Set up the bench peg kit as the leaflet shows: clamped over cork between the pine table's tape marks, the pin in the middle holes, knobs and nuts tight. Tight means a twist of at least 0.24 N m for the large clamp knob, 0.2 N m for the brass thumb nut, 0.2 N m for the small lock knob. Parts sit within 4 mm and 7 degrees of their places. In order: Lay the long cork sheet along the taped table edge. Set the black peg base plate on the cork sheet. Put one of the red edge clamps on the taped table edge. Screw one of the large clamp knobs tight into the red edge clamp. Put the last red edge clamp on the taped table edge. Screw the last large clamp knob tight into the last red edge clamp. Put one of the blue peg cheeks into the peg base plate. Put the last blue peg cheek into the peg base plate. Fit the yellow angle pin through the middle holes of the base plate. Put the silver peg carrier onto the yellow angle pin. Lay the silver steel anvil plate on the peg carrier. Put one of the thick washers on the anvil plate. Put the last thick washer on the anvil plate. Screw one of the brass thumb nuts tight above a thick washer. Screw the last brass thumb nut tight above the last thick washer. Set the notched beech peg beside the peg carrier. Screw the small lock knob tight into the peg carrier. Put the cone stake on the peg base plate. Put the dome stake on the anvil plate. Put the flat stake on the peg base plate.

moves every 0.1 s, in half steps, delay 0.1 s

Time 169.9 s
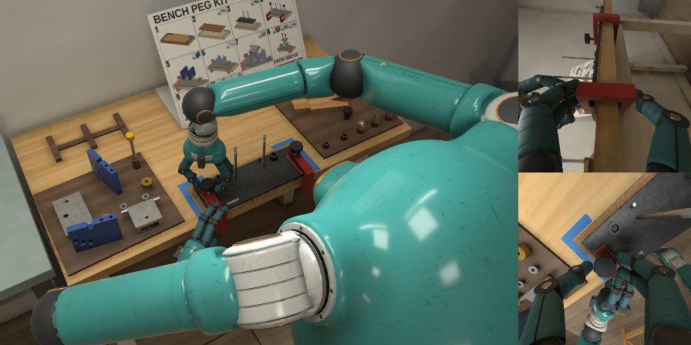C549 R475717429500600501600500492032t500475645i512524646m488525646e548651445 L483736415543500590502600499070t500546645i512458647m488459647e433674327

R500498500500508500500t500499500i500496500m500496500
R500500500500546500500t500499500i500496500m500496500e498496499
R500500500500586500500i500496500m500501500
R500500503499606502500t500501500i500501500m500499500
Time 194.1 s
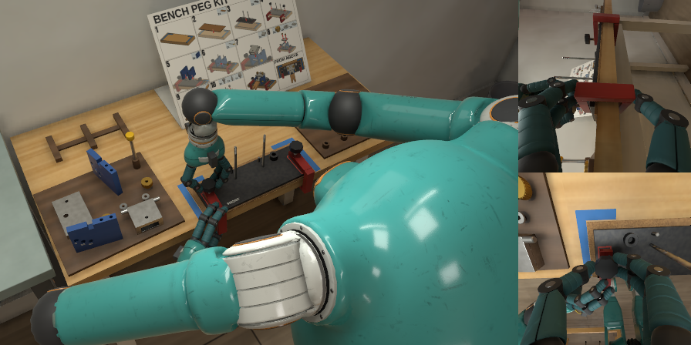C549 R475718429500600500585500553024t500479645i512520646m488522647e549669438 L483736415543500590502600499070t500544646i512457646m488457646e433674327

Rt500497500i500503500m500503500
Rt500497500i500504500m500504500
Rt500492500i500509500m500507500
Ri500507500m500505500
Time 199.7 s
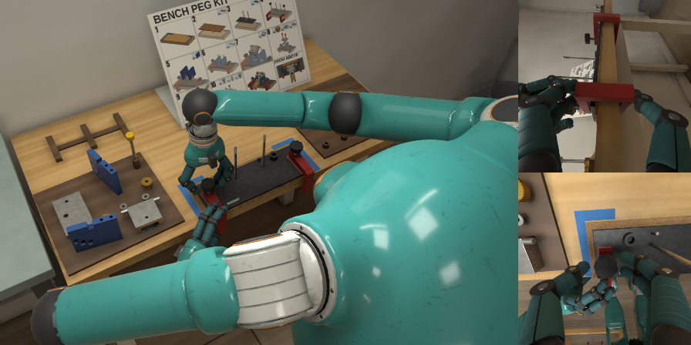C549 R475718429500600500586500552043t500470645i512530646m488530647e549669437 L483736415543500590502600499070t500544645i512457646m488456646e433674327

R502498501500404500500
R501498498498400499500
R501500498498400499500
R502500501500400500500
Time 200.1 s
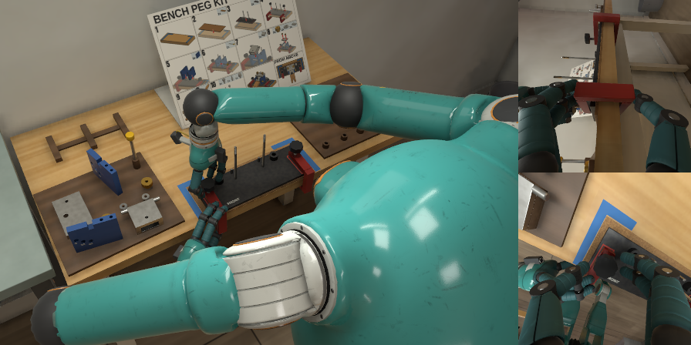C549 R475718429500600501543500590043t500470645i512530646m488530647e549665440 L483736415543500590502600499070t500544645i512457646m488456646e433674327

R503500500500400500500
R500498500500400500500e499480512
R502500501500400497500
R502500501500400497500t500504500i500496500m500496500
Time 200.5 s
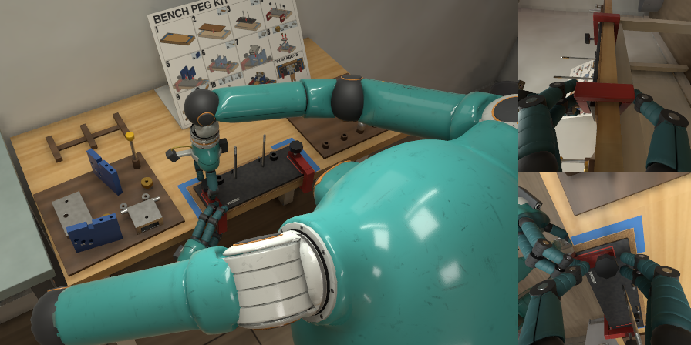C549 R476718428499600500460499592043t500470645i512530646m488530647e550662442 L483736415543500590502600499070t500544645i512456646m488456646e433674327

R502500501498400499500i500495500m500495500
R502498501500406500500t500504500m500495500
R500498500500442500500t500504500i500495500m500495500
R500500500500480500500t500504500i500495500m500495500
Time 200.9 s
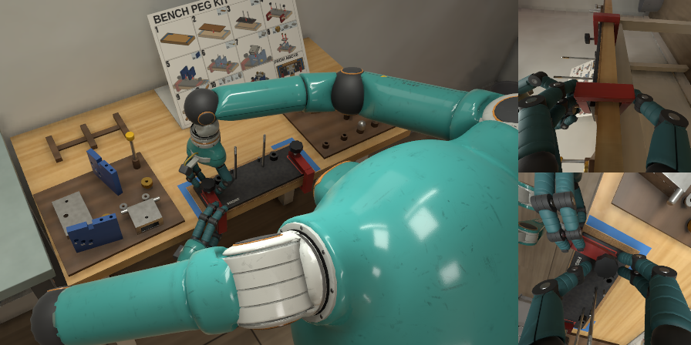C549 R476718429500600500409500541036t500473645i512526646m488526647e550660443 L483736415543500590502600499070t500544645i512456646m488456646e433674327

Rt500504500m500495500
R500500500500500500500t500504500i500495500m500495500
Rt500504500i500501500m500500499
Rt500505499i500496499m500495499
R500496500t500517493i500486495m500485495
R500492500500508500500t500527487i500477491m500476491
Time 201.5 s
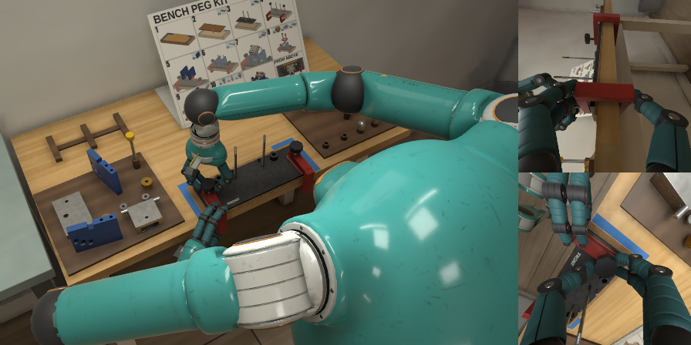C549 R476718429500600500406500533027t500478645i512523647m488522647e550659443 L483736415543500590502600499070t500544645i512456646m488456646e433674327

R500492500500542500500t500529485i500476490m500475490e499496502
R498492499500578500500t500530485i500476490m500475490e500502500
R498492499502596501500e501508496
R498492499502600501500m500476490e500510493
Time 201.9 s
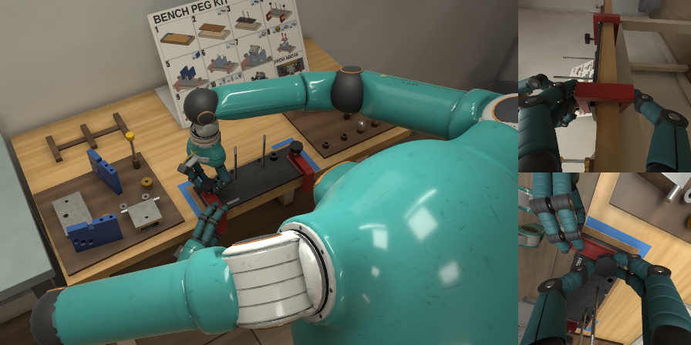C549 R476718429500600500420500560023t500480645i512520646m488519646e549660443 L483736415543500590502600499070t500544645i512456646m488456646e432674327

R498494499500602503500e500510493
R498494499500600503500
R498492499500600500500
R498494499500600500500
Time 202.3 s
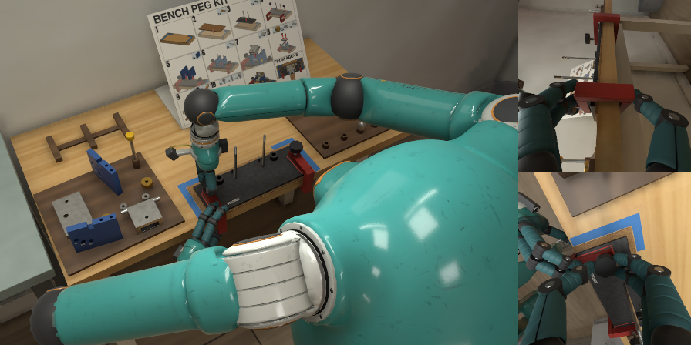C549 R476718429500600500483500599023t500480645i512520646m488519647e550663442 L483736415543500590502600499070t500544645i512456646m488456646e433674327

R497494500502600501500
R497494500502600501500e497510493
R497494500502600501500
R499492502502594501500
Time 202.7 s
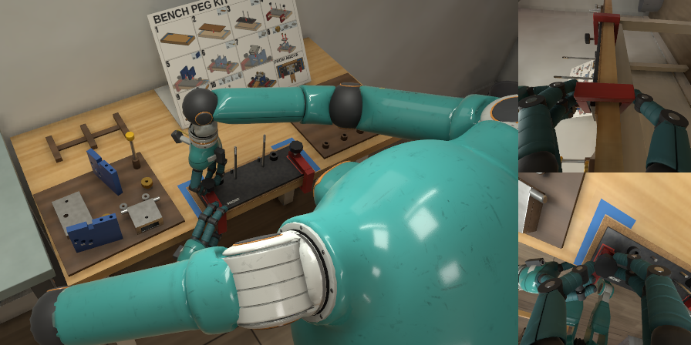C549 R476718428500600500547500588023t500480645i512520646m488519647e549666439 L483736415543500590502600499070t500544645i512456646m488456646e432674327

R499492502502560501500
hold
R500500500500498500500 L500500500
hold
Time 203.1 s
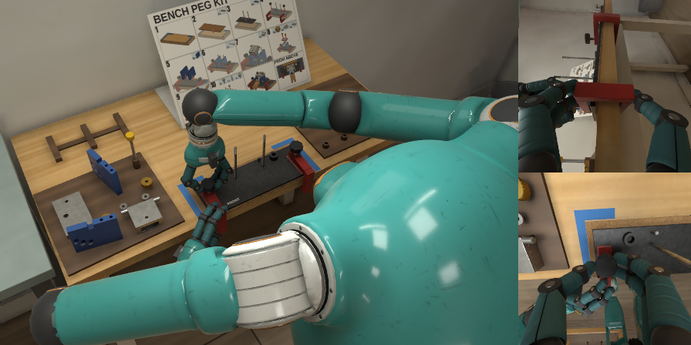C549 R475718429500600500586500552023t500480645i512520646m488519647e549669438 L483736415543500590502600499070t500544645i512456646m488456646e432674327

hold
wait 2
Rt500525488i500479492m500479492
R500498500500500503500t500511496i500491497m500491497
Rt500499500i500501500m500501500
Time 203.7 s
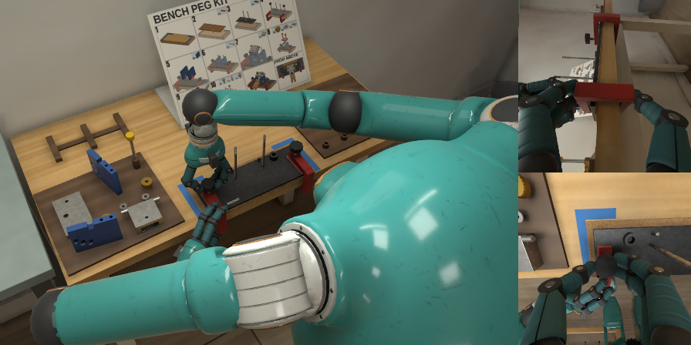C549 R475718429500600500584500554023t500480645i512520646m488519647e549669438 L483736415543500590502600499070t500544645i512456646m488456646e432674327

R500498500500494500500t500498500i500502500m500502500
R500500500501458498500t500497500i500503500m500503500
R500500500501418498500t500497500i500503500m500503500
R501500498500400500500t500492500i500507500m500509500
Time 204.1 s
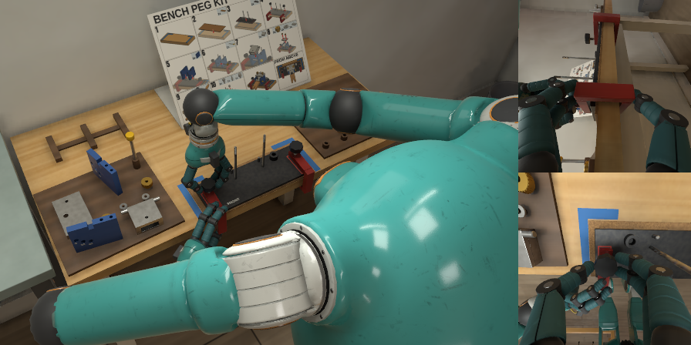C549 R475718429499600501577500564028t500477645i512523647m488522647e549668438 L483736415543500590502600499070t500544645i512456646m488456646e432674327

R503500500500398500500m500507500
R502500501501396498500t500495500e501478516
R502500501500396497500
R502498501500398497500
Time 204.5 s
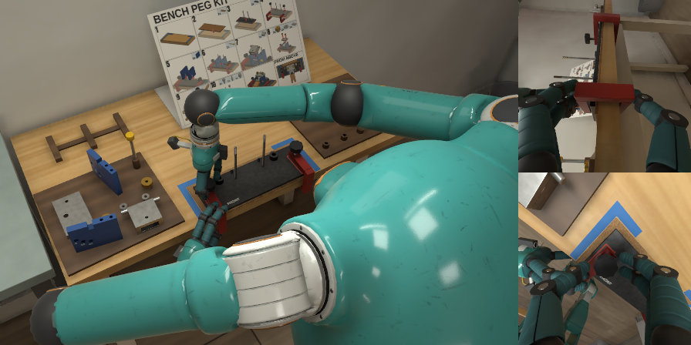C549 R476718428499600501510499600042t500470645i512529647m488529647e550665441 L483736415543500590502600499070t500544645i512456646m488456646e432674327

R502498501498404499500
R500498500500440500500
R500500500500478500500
hold
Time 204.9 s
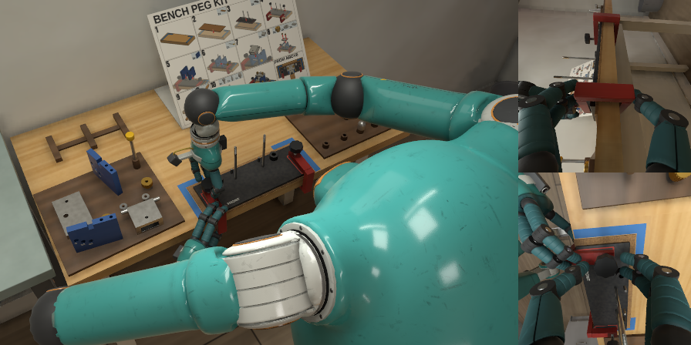C549 R476718429499600501449499586043t500469645i512530647m488530647e550662443 L483736415543500590502600499070t500544645i512456646m488456646e432674327

Rt500504500i500496500m500495500
Ri500495500m500494500
Rt500504500i500495500
Rt500504500i500495500m500494500
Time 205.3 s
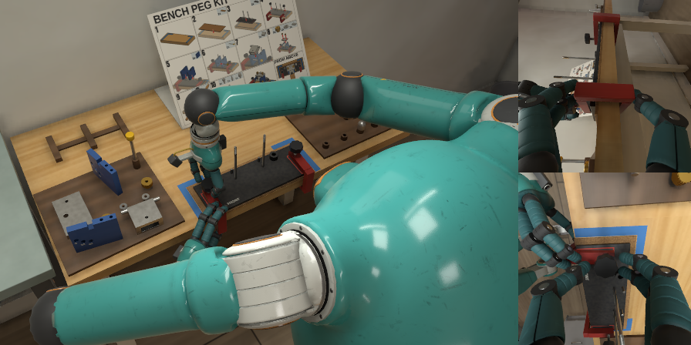C549 R476718429499600501447499585040t500471645i512528647m488528647e550662443 L483736415543500590502600499070t500544645i512456646m488456646e432674327

Rt500504500i500495500m500494500
Rt500504500i500495500m500494500
Rt500504500i500495500m500499499
Rt500504500i500499500m500500499
